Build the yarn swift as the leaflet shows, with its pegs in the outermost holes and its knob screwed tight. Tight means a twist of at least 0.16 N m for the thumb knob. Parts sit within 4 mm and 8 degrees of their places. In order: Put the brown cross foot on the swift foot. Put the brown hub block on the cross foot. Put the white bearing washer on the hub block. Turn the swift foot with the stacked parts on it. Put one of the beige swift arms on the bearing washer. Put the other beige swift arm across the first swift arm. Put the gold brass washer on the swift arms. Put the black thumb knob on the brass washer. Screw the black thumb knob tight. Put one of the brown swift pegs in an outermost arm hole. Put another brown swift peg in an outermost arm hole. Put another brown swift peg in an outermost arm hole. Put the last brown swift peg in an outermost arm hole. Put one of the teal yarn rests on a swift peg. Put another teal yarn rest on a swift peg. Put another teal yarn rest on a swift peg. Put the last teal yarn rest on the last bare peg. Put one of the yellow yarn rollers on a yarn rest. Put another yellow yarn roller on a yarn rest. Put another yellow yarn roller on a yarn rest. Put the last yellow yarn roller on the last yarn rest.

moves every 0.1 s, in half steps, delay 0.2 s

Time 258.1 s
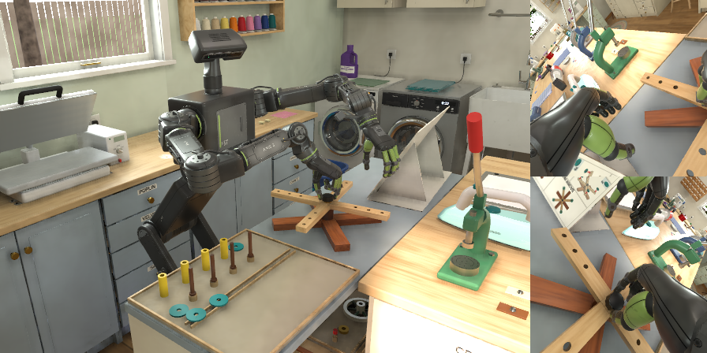C521 R545640571499600500600501492014t511527624i518569626m506543570r491540563l479539557e457604530 L585626587500600500443500582065t515493625i521414625m504414626r488413622l473411609e565580684

R498498502t502495500i498505500
Rt498496500i502504500
Rt490499500i510501500
Rt482504500i516495500
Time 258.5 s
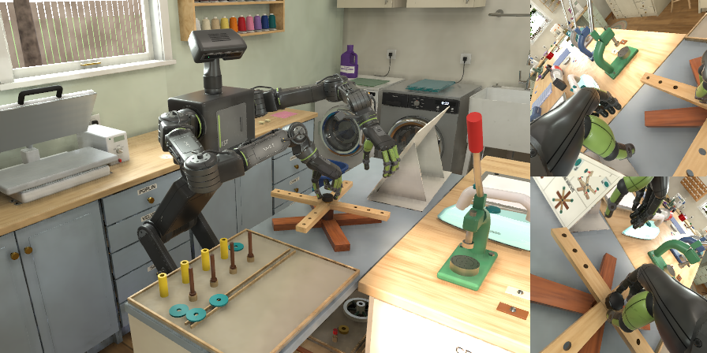C521 R545640571499600500600501492019t516523624i514572626m506543570r491540563l479539557e457604530 L585626587500600500443500582065t515493625i521414625m504414626r488413622l473411609e565580684

Rt481509500i517491500
Rt488510499i510491499
Rt499510500i502491499
Rt507511499i496490498
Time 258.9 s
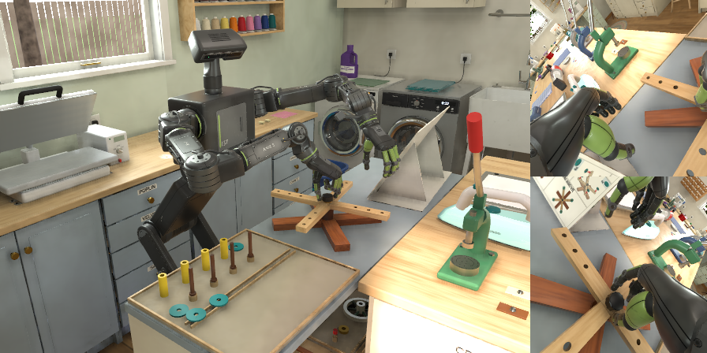C521 R545640571499600500600501491016t499525625i530570626m506543570r491540563l479539557e458604530 L585626587500600500443500582065t515493625i521414625m504414626r488413622l473411609e565580684

Rt509510499i494490498
Rt509505500i495494499
Rt509504500i494495498
Rt510504500i493495498
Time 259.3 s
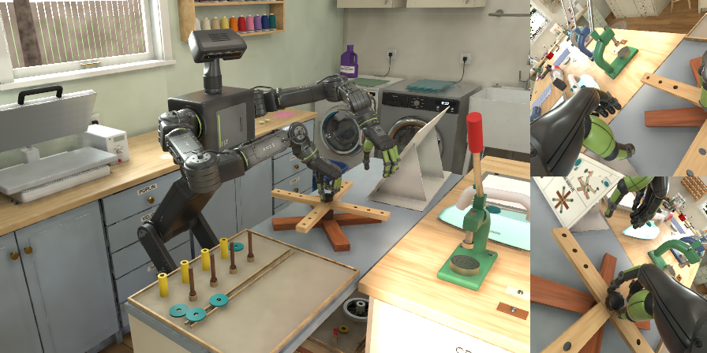C521 R545640571499600500600501491003t498534624i533561625m506543570r491540563l479539557e458604530 L585626587500600500443500582065t515493625i521414625m504414626r488413622l473411609e565580684

Rt511504499i493495498
Rt512505498i492495498
Rt513505498i492494498
Rt512507498i491493498
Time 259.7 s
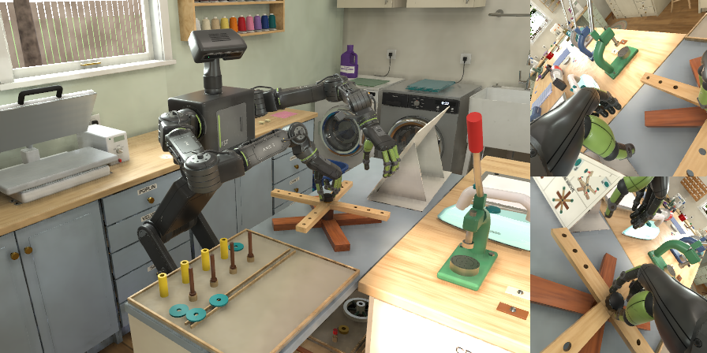C521 R545640571499600500600501492008t502531624i528565626m506543570r491540563l479539557e457604530 L585626587500600500443500582065t515493625i521414625m504414626r488413622l473411609e565580684

Rt511508498i493492498
hold
Rt504498500i497503500
Rt502495500i498505500
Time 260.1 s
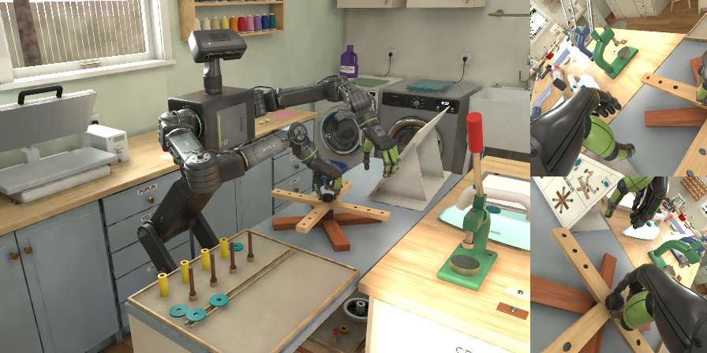C521 R545641571499600500600501492015t513526625i517569626m506543570r491540563l479539557e457605530 L585626587500600500443500582065t515493625i521414625m504414626r488413622l473411609e565580684

Rt500495500i500505500
Rt493497499i506503499
Rt485502499i514498499
Rt481508500i518493500
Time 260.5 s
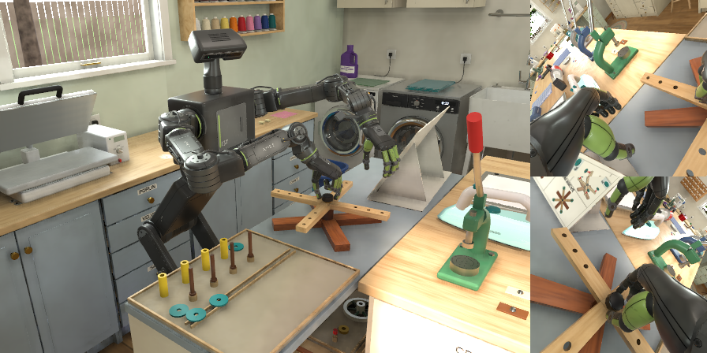C521 R545640571499600500600501492020t516523625i514572626m506543570r491540563l479539557e457604530 L585626587500600500443500582065t515493625i521414625m504414626r488413622l473411609e565580684

Rt486510500i514491500
Rt495510500i506491500
Rt504511500i497490499
Rt508511499i493489498
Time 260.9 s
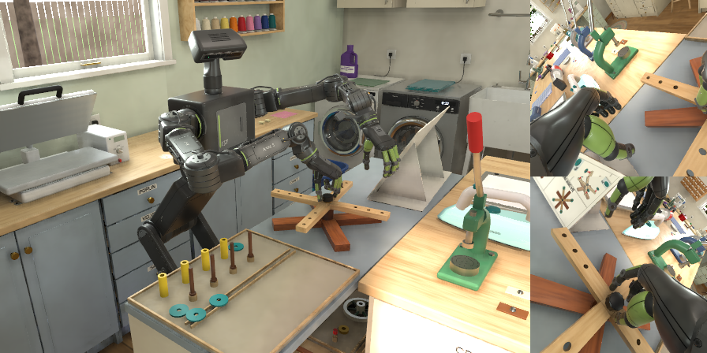C521 R545640571499600500600501491013t497527625i533568625m506543570r491540563l479539557e458604530 L585626587500600500443500582065t515493625i521414625m504414626r488413622l473411609e565580684

Rt509506500i494493498
Rt509505500i495494498
Rt510504500i495495498
Rt510504499i493495498
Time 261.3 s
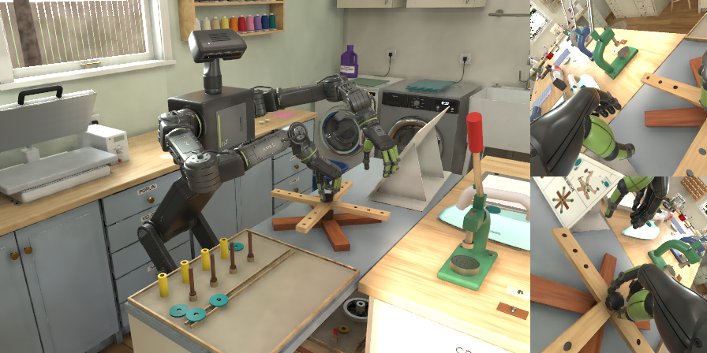C521 R545641571499600500600501492003t498534624i532562625m506543570r491540563l479539557e458604530 L585626587500600500443500582065t515493625i521414625m504414626r488413622l473411609e565580684

Rt512504499i492496498
Rt514504498i491495498
Rt515505498i491494498
Rt515507498i492493498
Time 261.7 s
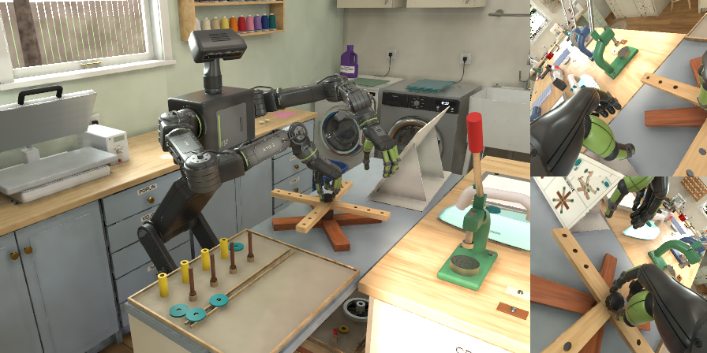C521 R545641571499600500600501492008t501531624i527565626m506543570r491540563l479539557e457605530 L585626587500600500443500582065t515493625i521414625m504414626r488413622l473411609e565580684

Rt515508498i494493498
Rt507508498i497493498
Rt504502499i499499499
Rt502494500i499507500
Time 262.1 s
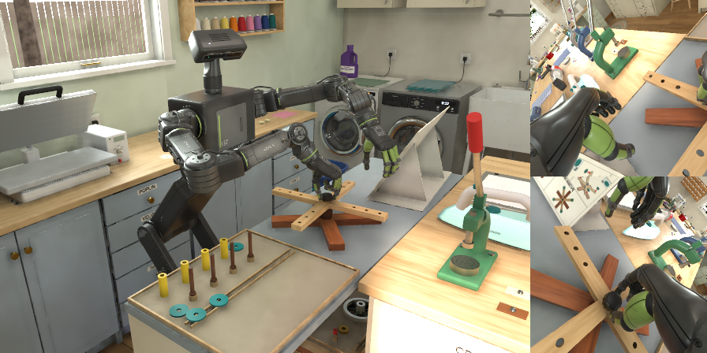C521 R545641570499600500600501492013t511527624i517567625m506543570r491540563l479539557e457605530 L585626587500600500443500582065t515493625i521414625m504414626r488413622l473411609e565580684

Rt502493500i499508500
hold
Rt499497500
Ri501501500
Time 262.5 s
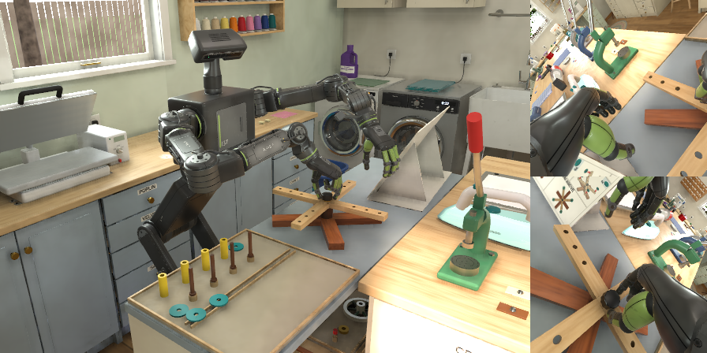C521 R545640571499600500600501492019t516523624i515572625m506543570r491540563l479539557e457604530 L585626587500600500443500582065t515493625i521414625m504414626r488413622l473411609e565580684

Rt498499500
Rt501500500i500499500
Rt500499501m500500503r500500502l500500502
Rm500500504
Rt499496501i500503501m500500502r500500502 Lt500496500i500505500m500505500r500505500l500502500
R496492503t499497500m500500501r500500502l500500501 L496498503500502500500l500503500
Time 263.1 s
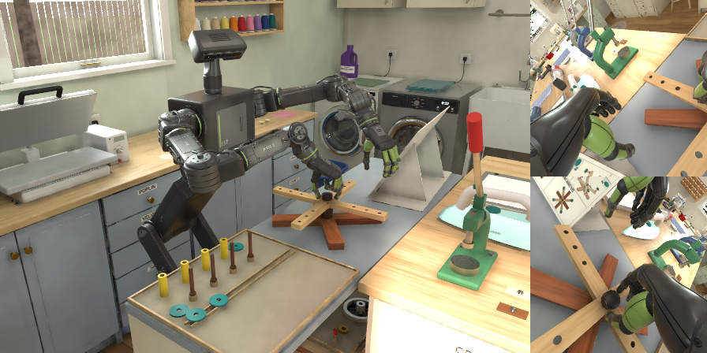C521 R545640571499600500600501491023t516520624i515574625m506543571r491540563l479539557e458604530 L585626587500600500443500582065t515493625i521414625m504414626r488413622l473411609e565580684

R496484503l500500501 L493498505500504500500t500496500i500505500m500505500r500505500l500503500
R498474500500498500500 L489498510500506500500t500496500i500505500m500505500r500505500l500504500
R498470500500494500500 L486498514500508500500t500496500i500505500m500505500r500505500l500504500
R500478502500484498500 L482500517500512500500t500496500i500505500m500505500r500505500l500504500
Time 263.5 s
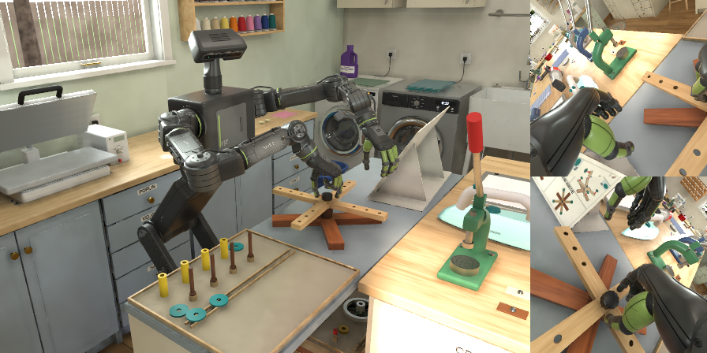C521 R544639571499600500600501492028t515517624i515577626m506543574r491540566l479539559e458604530 L584626587500600500444500583055t515489625i521419625m504419626r488419622l473415609e565580684

R498490502500476498500 L479502519500514500500t500496500i500505500m500506500r500505500l500504500
R498496502500470500500 L475502522500516500500t500496500i500505500m500506500r500505500l500504500
R498496502500468500500 L473500522500516500500t500496500i500505500m500506500r500505500l500504500
R498498502500468500500 L475500522500516500500t500495500i500505500m500506500r500505500l500504500
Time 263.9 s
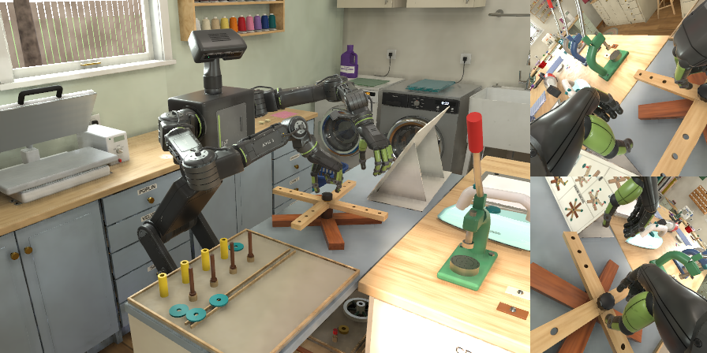C521 R545635571500600500600500506028t515517624i515577626m506543574r491540566l479539559e457602530 L580627591500600500452500588044t515485625i521426625m504426626r488425622l473420609e566581689

R498498502500468500500 L475502520500518500500t500495500i500505500m500506500r500505500l500504500
R498498500500468500500 L475502520500518500500t500495500i500505500m500506500r500505500l500504500
R498498502502466500500 L475502522500516500500t499495500i500505500m500506500r500505500l500504500
R498498502502466500500 L473502522500516502500t499495500i500505500m500506500r500505500l500504500e499500522
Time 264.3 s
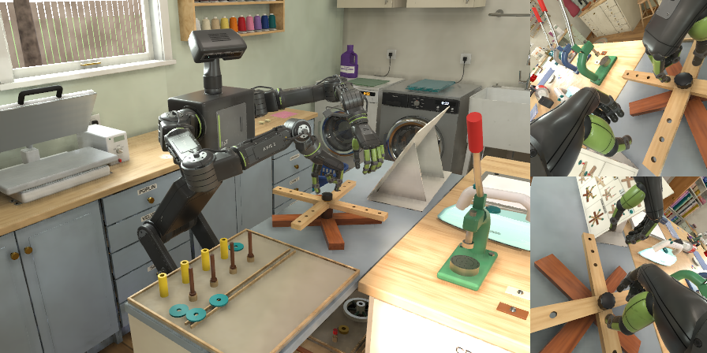C521 R545635571500600499595501530028t515517624i515577626m506543574r491540566l479539559e456603530 L575627596500600500465500593031t516479625i521432626m504434626r488432622l473425609e566582694

R498498502500468500500 L473502522500518502500t500494500i500506500m500506500r500505500l500504500
R496498503500468500500 L473502520500518500500t500494500i500506500m500506500r500505500l500505500
R496498503500468500500 L473504520500516500500t500494500i500506500m500506500r500505500l500505500
R498496502500468500500 L474502518500518500500t500494500i500506500m500506500r500505500l500505500
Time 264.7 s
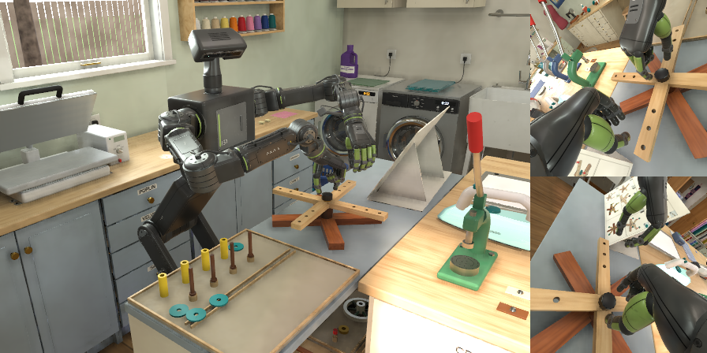C521 R545635571500600500585500553028t515517624i515577626m506543574r491540566l479539559e457604530 L569628600500600500477500597018t515473625i521439626m504441626r488438622l473430609e566583700

R498498502500468500500 L474504516500518500500t500494500i500506500m500505500r500505500l500506500
R498498502500468500500 L474506514500518500500t500494500i500506500r500505500l500506500
R499496504500466500500e520496509 L474506514500518500500t500494499i500505499m500502499r500505500l500506500
R496496503500466500500 L472508512500518502500t500494499i500503499r500504500l500506500e499506508
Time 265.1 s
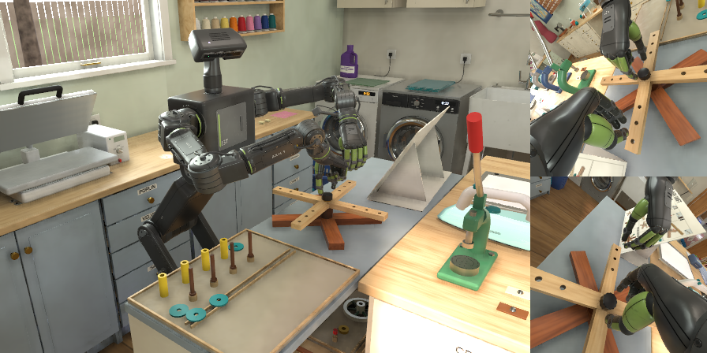C521 R545635571500600500571500570028t515517624i515577626m506543574r491540566l479539559e460605532 L565629604500600500489500599005t515466625i521445626m504448626r488443622l472436610e566585704

R496496503500468500500 L471510510500516500500t500495500l500506500
R498496502500468498500 L473508508500516500500t500496500l500505500
R498500500500468500500 L473512506500518500500t500497499i500503499m500501500
R498498500498468500500 L473510506500518500500t502484493i499510496m500504498
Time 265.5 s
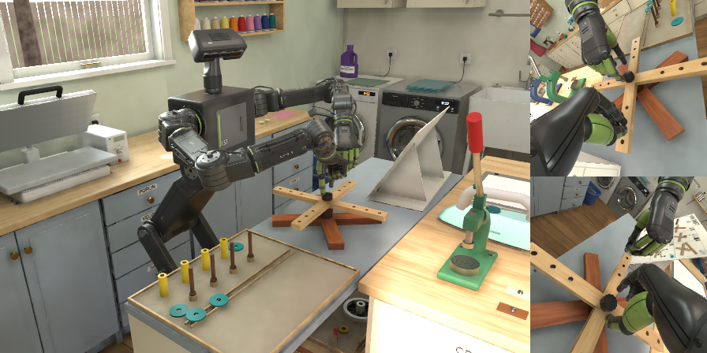C521 R545634572500600500548500588028t515517624i515577626m506543574r491540566l479539559e465604534 L558632606500600500504500600000t515460625i521448625m504450625r488449622l472445610e566586706

R498496502498468500500 L471510508500518500500t504470484i498518492m500508496
R498496502500468500500 L471510508500518500500t506461476i497524488m501511494
R496498503500468500500 L471510508500518500500
R496498503500468500500 L471510507500518500500
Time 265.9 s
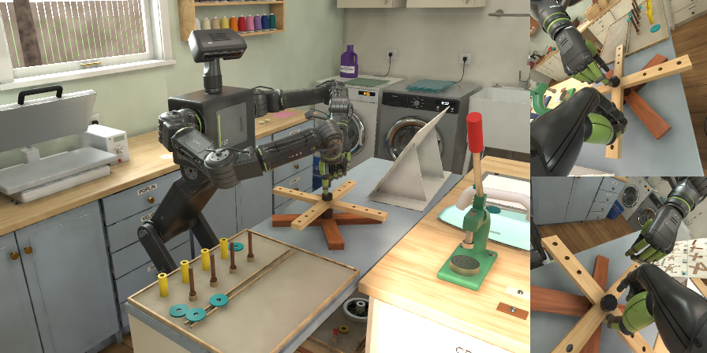C521 R545634572500600499528501596028t515517624i515577626m506543574r491540566l479539559e470604537 L553634608500600500516500599000t514456623i521449625m504451624r488449622l472447610e566588707

R498496502500468500500 L472512504500518500500
R498496500500468500500 L474516504500518500500t507469480i497523488m503508495
R498496500498468500500 L477520506500516500500t505482492i498514494m502504498
R498498502498468500500 L481528505500512500500t505479489i498516492m502506497
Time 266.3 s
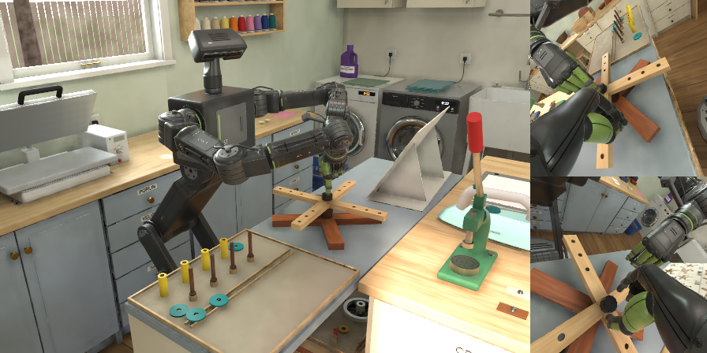C521 R545634572500600500503500600028t515517624i515577626m506543574r491540566l479539559e476603542 L547637609501600500530500596000t513451621i522450625m502452624r488449622l472447610e566591706

R498498502500468500500e528478524 L486536502500510500500t505475486i497519491m500507496
R498498502500468500500e524470523 L490540502t504479489i498517492
R498496502500472500500 L494538501500504500500t506472483i498522489m500509495
R496496503500478500500e517480518 L496532501
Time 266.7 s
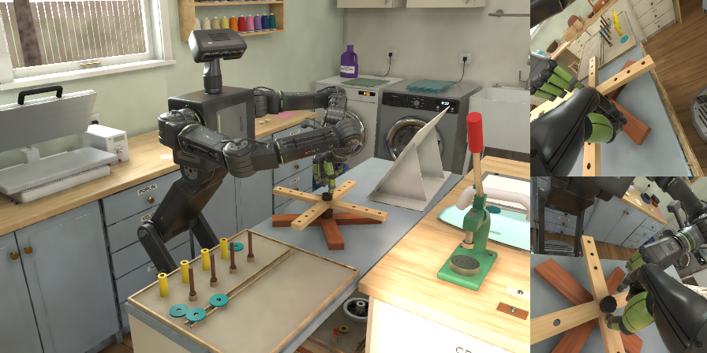C521 R545634573500600500475500597028t515517624i515577626m506543574r491540566l479539559e482600547 L543645610500600500540500592000t514451622i521448626m504451625r488449622l472447610e566594706

R496500501498482500500 L498526500502502500500t506474485i499521490m501508496
R496498501500488500500e512486510 L498516500t506479488i498518492m502506497
R496498501500494500500 L498508500i498517492
hold
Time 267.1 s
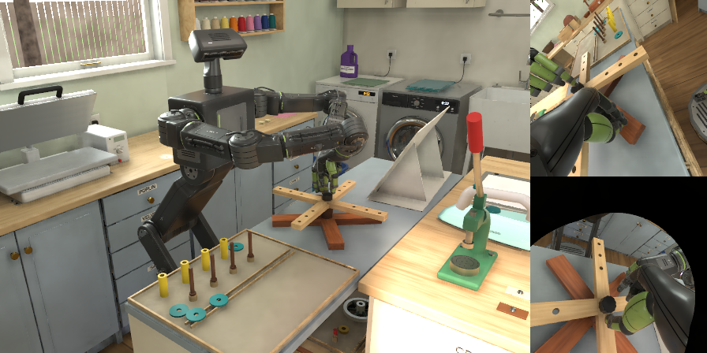C521 R545634573500600500460501592028t515517624i515577626m506543574r491540566l479539559e485596550 L543652610500600500541500591000t513450621i522449625m502452624r488449622l472447610e566598705

R496498501500498500500 Lt505479489
Lt506478488i500519491m502507496
hold
Lt506477487
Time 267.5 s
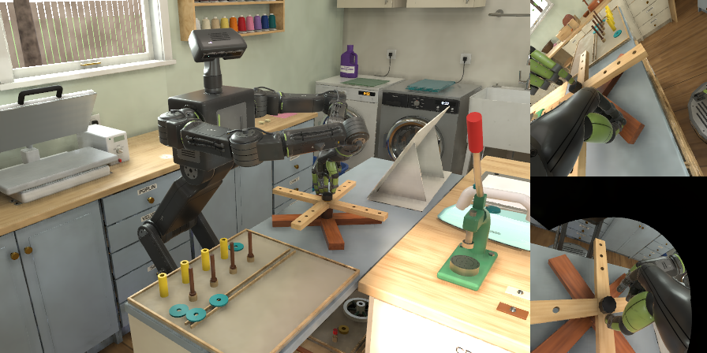C521 R545634573500600500457500590028t515517624i515577626m506543574r491540566l479539559e486594551 L543653610500600501542499591000t512451621i519448626m503451625r488449622l472447610e566598705

Lt507474485i499521490m502508495
L498498498t507474484
L495498497t507472483i498522489m501509495
L495498497t506470480i496523488m500510494
Lt506471482
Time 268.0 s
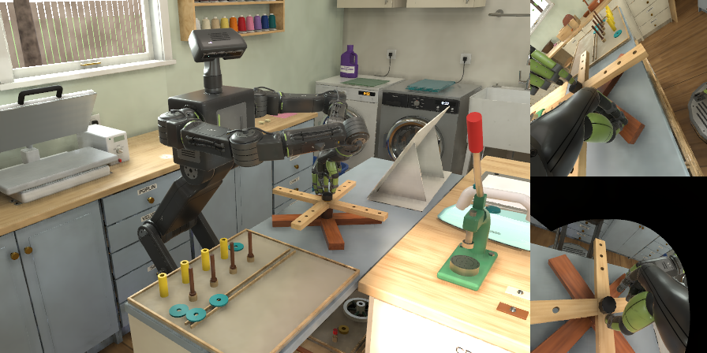C521 R545634573500600500457500590028t515517624i515577626m506543574r491540566l479539559e486594551 L543653610500600501541499591000t514450621i522449626m505450625r488449622l472447610e566598705

Lt506480488i497516492m503507496
Lt506481488i497516492
hold
Ri500501500 Lt506475482i497520489m502510494
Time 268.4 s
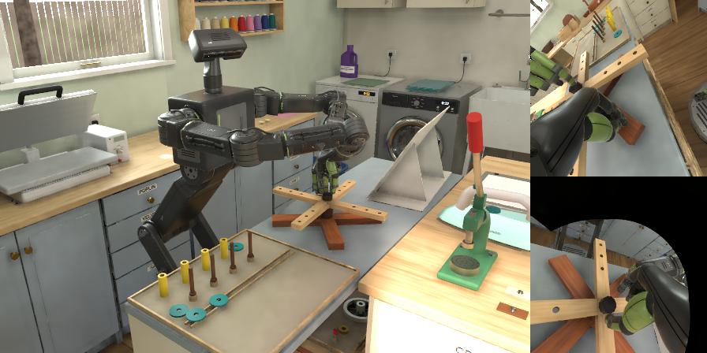C521 R545634573500600500457500590028t515517624i515577626m506543574r491540566l479539559e486594551 L543653610500600501542499591000t514446620i522452625m503451624r488449622l472447610e566598705

Rt500495501i501506501m500501507 Lt506473481i496521488m501511494
Rt500486501i502515501m499506525
Rt500477500i507523499m498530545 Lt505473481
Rt500477498i506521498m498552542 Li495521489
